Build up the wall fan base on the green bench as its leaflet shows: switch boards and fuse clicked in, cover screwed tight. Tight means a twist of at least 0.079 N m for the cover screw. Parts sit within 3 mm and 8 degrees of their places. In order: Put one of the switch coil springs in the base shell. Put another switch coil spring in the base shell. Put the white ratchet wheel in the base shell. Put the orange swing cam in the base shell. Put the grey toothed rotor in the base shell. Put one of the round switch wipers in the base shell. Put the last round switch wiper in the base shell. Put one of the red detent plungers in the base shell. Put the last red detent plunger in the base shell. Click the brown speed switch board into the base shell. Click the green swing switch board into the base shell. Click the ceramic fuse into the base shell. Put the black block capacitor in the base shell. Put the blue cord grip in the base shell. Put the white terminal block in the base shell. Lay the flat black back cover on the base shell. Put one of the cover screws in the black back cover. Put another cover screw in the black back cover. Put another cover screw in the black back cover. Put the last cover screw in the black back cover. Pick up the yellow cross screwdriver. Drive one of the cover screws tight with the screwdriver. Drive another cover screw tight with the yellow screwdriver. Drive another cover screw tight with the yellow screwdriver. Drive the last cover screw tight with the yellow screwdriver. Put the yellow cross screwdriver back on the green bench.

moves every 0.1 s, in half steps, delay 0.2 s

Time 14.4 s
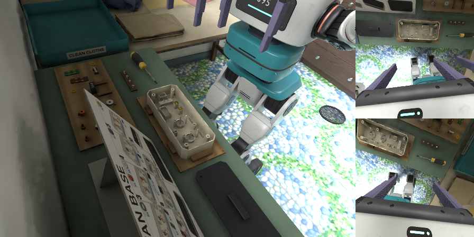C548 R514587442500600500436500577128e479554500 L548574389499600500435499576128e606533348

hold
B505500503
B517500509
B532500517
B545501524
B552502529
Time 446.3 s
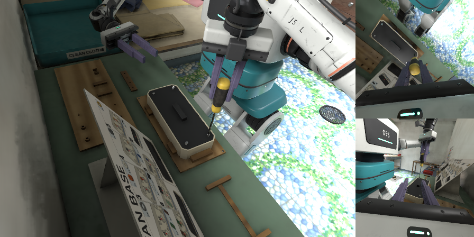C548 R489611414575507434434500425044e468583524 L536596355501600500598499480029e587555308

L500508497502536499500
L497508500500536497500
L498508501499538498500
L502508499500538500500
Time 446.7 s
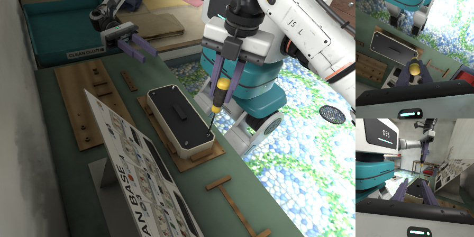C548 R489611414575507434434500425044e468583524 L536596355501600500588499453029e586557307

L502508499500536500500
L502506499500536500500
L500508500499538498500
L500508500499538498500
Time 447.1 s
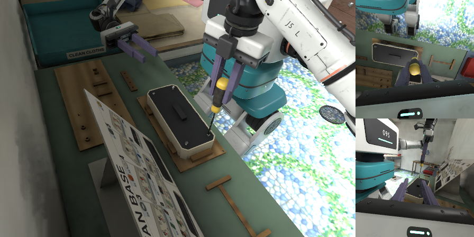C548 R489611414575507434434500425044e468583524 L536596355501600500572499431029e585558307

L502508499500538500500
L500508497502538499500
L499508498500536497500
L500506500499536498500
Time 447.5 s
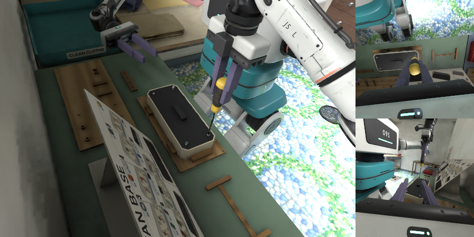C548 R489611414575507434434500425044e468583524 L536596355500600499550499413029e583560307

L502508499500538500500
L502508499500538500500
L500508500499536498500
L500508500499536498500
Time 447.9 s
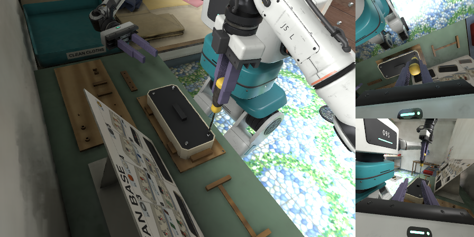C548 R489611414575507434434500425044e468583524 L535596355500600499524499403029e582562307

L502508499500538500500
L502506499500538500500
L500508500499538498500
L500502500499526498500
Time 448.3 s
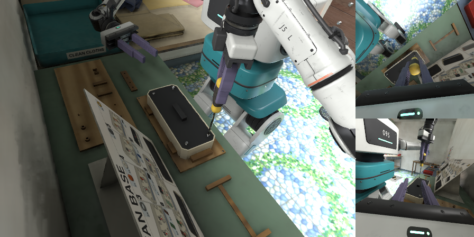C548 R489611414575507434434500425044e468583524 L535596355500600499497499400029e581563307

L502498499500508500500
L499498496502496499500
L500498500499492498500
L499498498499492498500
